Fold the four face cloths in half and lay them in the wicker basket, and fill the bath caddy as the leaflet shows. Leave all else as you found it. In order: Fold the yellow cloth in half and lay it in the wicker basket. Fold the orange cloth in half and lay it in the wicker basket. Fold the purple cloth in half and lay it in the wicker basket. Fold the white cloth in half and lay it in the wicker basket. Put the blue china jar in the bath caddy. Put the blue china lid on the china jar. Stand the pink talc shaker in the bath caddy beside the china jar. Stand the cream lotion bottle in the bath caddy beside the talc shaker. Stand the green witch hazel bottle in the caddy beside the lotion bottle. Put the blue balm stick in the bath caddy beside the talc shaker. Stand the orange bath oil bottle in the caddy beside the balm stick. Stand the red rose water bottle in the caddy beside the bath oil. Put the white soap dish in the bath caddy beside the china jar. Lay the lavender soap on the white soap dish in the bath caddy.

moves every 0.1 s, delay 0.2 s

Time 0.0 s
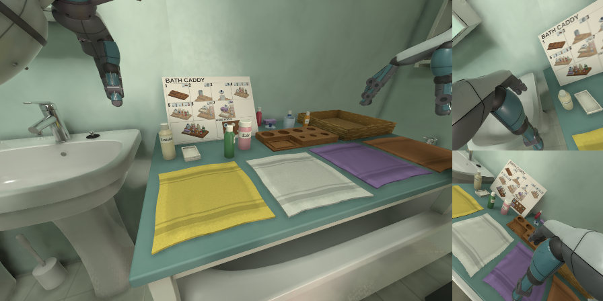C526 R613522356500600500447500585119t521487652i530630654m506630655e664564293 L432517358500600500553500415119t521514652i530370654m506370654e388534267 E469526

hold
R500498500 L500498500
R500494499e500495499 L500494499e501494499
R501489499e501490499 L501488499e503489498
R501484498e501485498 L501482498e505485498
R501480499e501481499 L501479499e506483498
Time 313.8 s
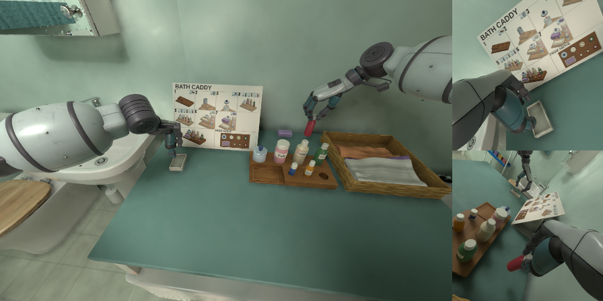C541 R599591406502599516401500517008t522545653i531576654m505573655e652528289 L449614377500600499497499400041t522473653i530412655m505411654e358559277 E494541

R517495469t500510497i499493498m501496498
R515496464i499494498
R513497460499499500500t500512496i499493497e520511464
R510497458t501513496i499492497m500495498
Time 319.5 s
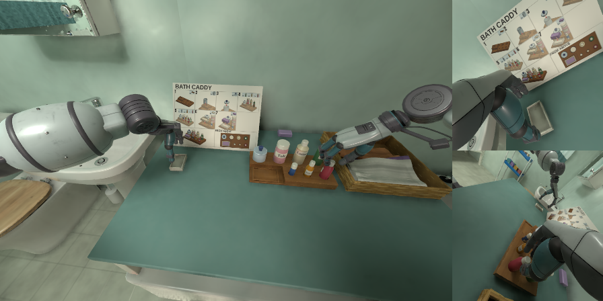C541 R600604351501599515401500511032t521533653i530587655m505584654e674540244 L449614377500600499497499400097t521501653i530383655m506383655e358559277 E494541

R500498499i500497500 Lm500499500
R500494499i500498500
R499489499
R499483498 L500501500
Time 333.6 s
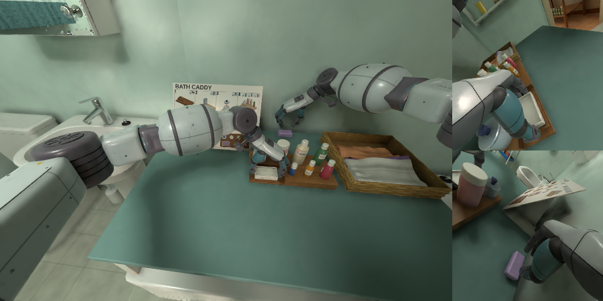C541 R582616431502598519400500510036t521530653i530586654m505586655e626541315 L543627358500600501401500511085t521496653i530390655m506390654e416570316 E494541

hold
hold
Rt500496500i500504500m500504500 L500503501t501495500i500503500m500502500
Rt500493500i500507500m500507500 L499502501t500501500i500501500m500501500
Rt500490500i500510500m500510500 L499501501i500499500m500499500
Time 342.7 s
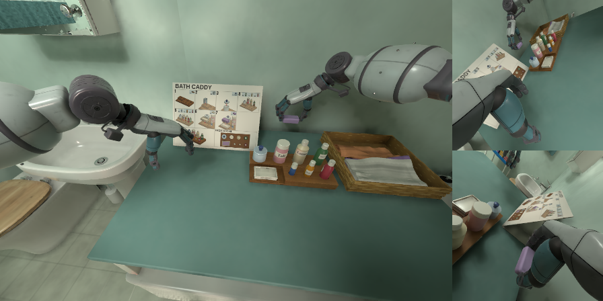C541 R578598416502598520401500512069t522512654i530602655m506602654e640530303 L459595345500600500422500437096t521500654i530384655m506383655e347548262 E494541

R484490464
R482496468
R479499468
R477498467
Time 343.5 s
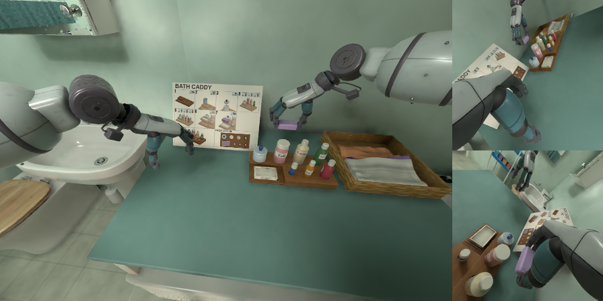C541 R562589387502598520401500512069t522512654i530602655m506602654e653523287 L459595345500600500422500437096t521500654i530384655m506383655e347548262 E494541

R476500468
R477502469
R479507467
R481513465 L500500500
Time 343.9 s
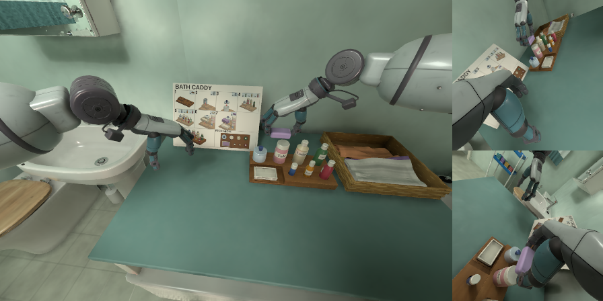C541 R552589373502598520401500512069t521512654i530602655m506602655e655523283 L459596346500600500422500437096t521500654i530384655m506383655e347548262 E494541

R485519469
R489523477
R493527488
R497531497
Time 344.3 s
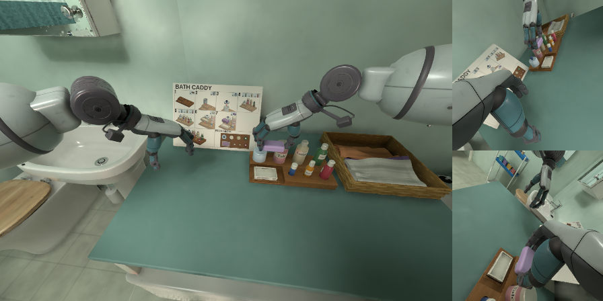C541 R544595359502598519401500512069t521513653i530602655m506603655e657522281 L459596346500600500422500437096t521500654i530384655m506383655e347548262 E494541

R499532501
R500530503e497512507
R501526502
R501521502
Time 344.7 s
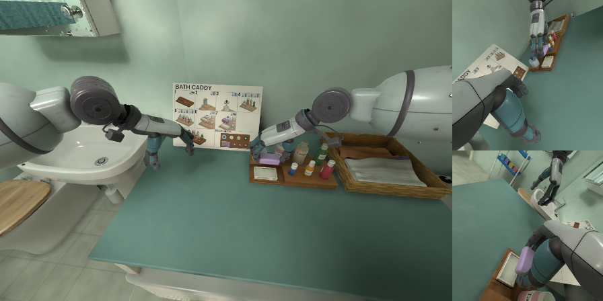C541 R542605356502598519401499512069t521513653i530602655m506603655e656525283 L459596346500600500422500437096t521500654i530384655m506383655e347548262 E494541

R500516502
R500513502
R500509501
R500505501
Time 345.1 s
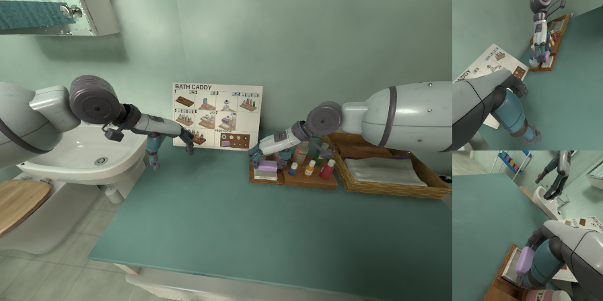C541 R542616357501598519401499511069t521513653i530602655m506603655e655528285 L459595345500600500422500437096t521500654i530384655m506383655e347548262 E494541

hold
hold
hold
R499502500500499500500
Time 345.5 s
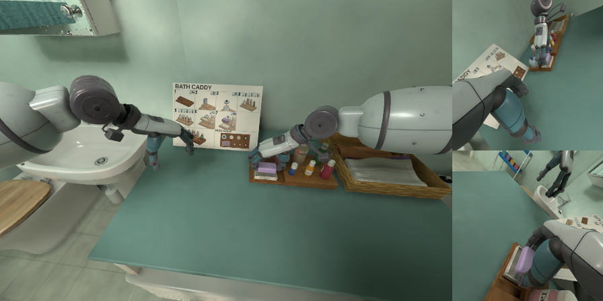C541 R542619358502598519401499512069t521513653i530602655m506603655e655529285 L459595345500600500422500437096t521500654i530384655m506383655e347548262 E494541

R499504500500498500500
R500506500500498500500
R500506500
R500505500
R500504500
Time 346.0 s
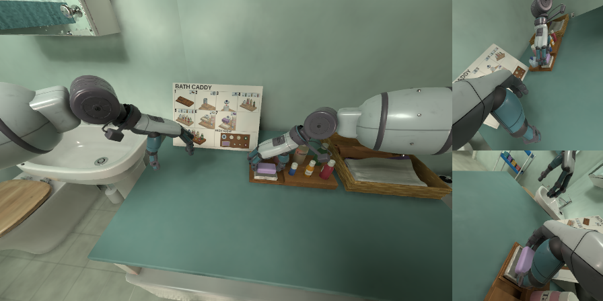C541 R542620358501598519400499509069t521513653i530602655m506603655e654529286 L459595345500600500422500437096t521500654i530384655m506383655e347548262 E494541

R501503499
R500503499
hold
hold
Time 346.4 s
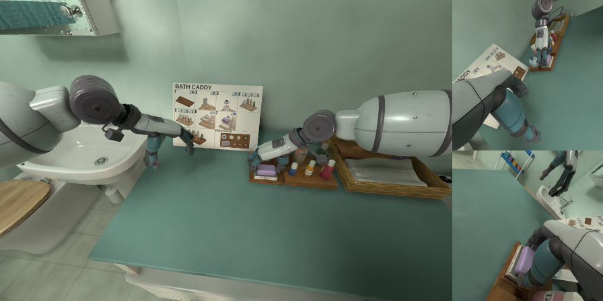C541 R542622357501598519400499509069t521513653i530602655m506603655e654530287 L459595345500600500422500437096t521500654i530384655m506383655e347548262 E494541

hold
Rt500506500i500496500m500497500
Rt500499500i500499500m500499500
R500500499i500501500m500501500
hold
Rt500501500i500502500m500502500
R500499500t500499500m500502500
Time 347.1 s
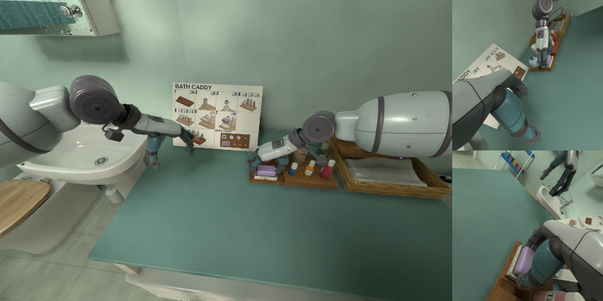C541 R542623357501598519400499509071t521511653i530602655m506603655e654530287 L459595345500600500422500437096t521500654i530384655m506383655e347548262 E494541

R500494500t500495500i500506500m500505500
R500490500t500494500i500506500m500506500
R500492499t500496500
hold
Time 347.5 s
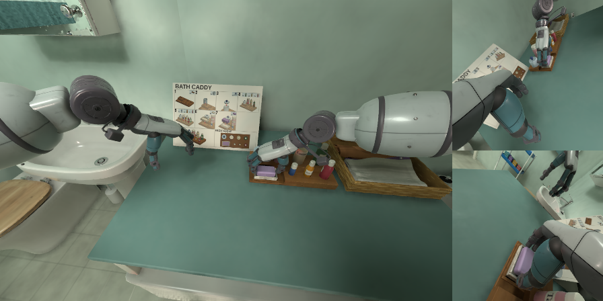C541 R542622357501598519400499509076t521509654i530605655m506606655e654530286 L459595345500600500422500437096t521500654i530384655m506383655e347548262 E494541

R500500500
hold
hold
hold
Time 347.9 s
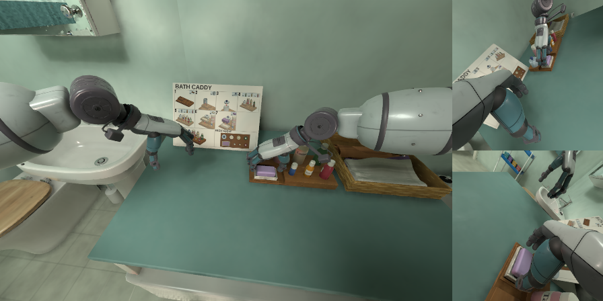C541 R542620357501598519400499509084t521505654i530610655m506610655e654529286 L459595345500600500422500437096t521500654i530384655m506383655e347548262 E494541

R500495500
R501490500
R501484499
R500479497
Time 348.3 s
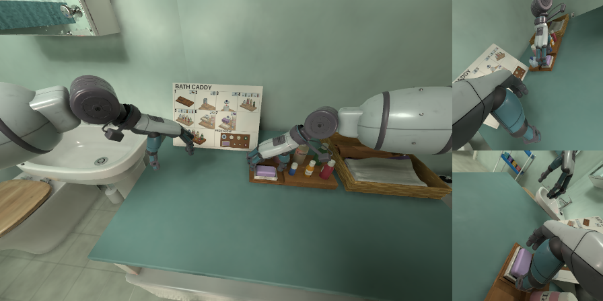C541 R542619357501598519400499509084t521505654i530610655m506610655e654529286 L459595345500600500422500437096t521500654i530384655m506383655e347548262 E494541

R500475494499502500500
R501473491499504500500e506494489
R506471484498505500500e511495481
R512471477497507500500e515497474
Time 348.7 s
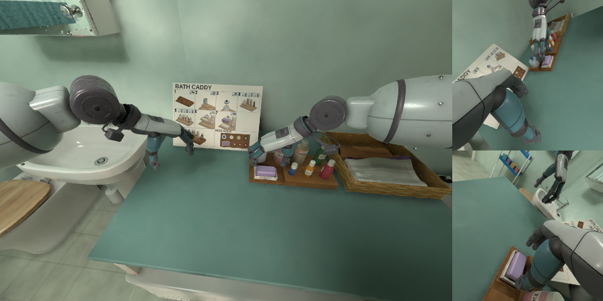C541 R542609355501598519401499511084t521505654i530610655m506610655e656526283 L459595345500600500422500437096t521500654i530384655m506383655e347548262 E494541

R516473472497508500500e518500468
R518475470497508500500e518503466
R519481471497510500500e518510465
R520484474497512501500
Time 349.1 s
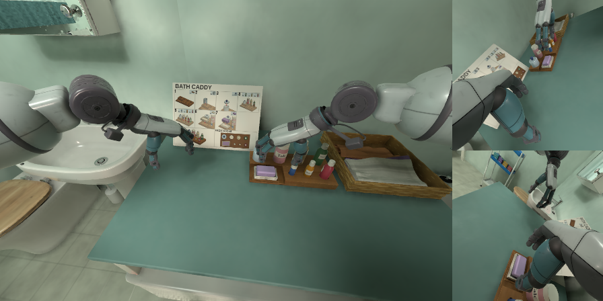C541 R548597345503599515402500521084t521505654i530610655m506610655e662525272 L459595345500600500422500437096t521500654i530384655m506383655e347548262 E494541

R523489475497514501500
R527489475497514501500
R532490475497514501500
R537491476497514501500
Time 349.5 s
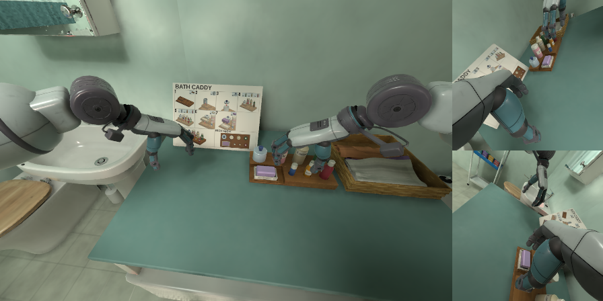C541 R556592335504599512407499536084t521505654i530610655m506610655e670531256 L459596345500600500422500437096t521500654i530384655m506383655e347548262 E494541

R540494478497515501500
R541496480497514501500
R535497483497511501500
R527497488498508500500
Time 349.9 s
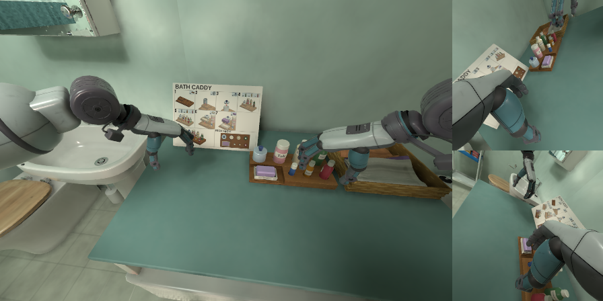C541 R573588324503600507418499558084t521505654i530610655m506610655e676544234 L459596346500600500422500437096t521500654i530384655m506383655e347548262 E494541

R514499494498505499500
R505500499
hold
hold
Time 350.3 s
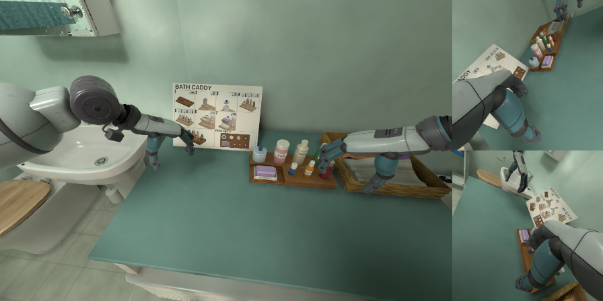C541 R582587319503600504425500566084t521505654i530610655m506610655e677555221 L459596346500600500422500437096t521500654i530384655m506383655e347548262 E494541

hold
R500500500
hold
hold
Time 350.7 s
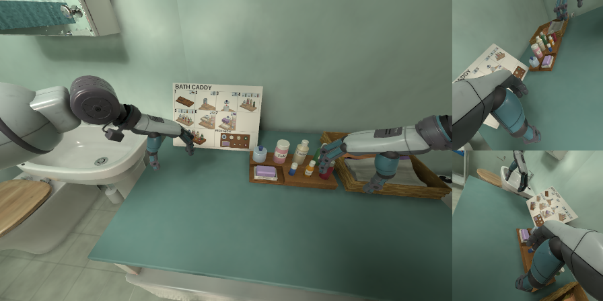C541 R582587319504600504425501566084t521505654i530610655m506610655e677555221 L459596345500600500422500437096t521500654i530384655m506383655e347548262 E494541

hold
hold
hold
hold
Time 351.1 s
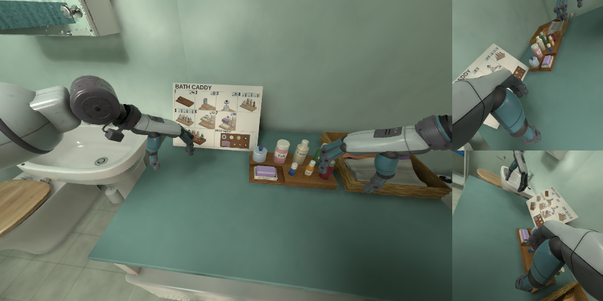C541 R582587319504600504425501566084t521505654i530610655m506610655e677554221 L459596345500600500422500437096t521500654i530384655m506383655e347548262 E494541

hold
hold
hold
hold
